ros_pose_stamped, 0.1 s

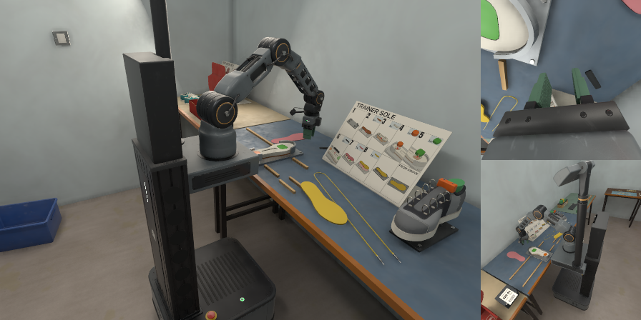R 581 55 86, -1 0 -100, 87 48 -1, 38. Base. Camera -368 -874 599, 46 76 -45, 86 -51 1
pose: {position: {x: 0.5805, y: 0.0546, z: 0.0856}, orientation: {x: -0.508, y: -0.861, z: 0.001, w: 0.004}}
gripper: {position: 0.0377}
base: {forward: 0.0000, left: 0.0000, turn_left: 0.000}

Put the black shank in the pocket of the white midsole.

pose: {position: {x: 0.6443, y: 0.0360, z: 0.0805}, orientation: {x: -0.383, y: -0.924, z: 0.001, w: -0.001}}
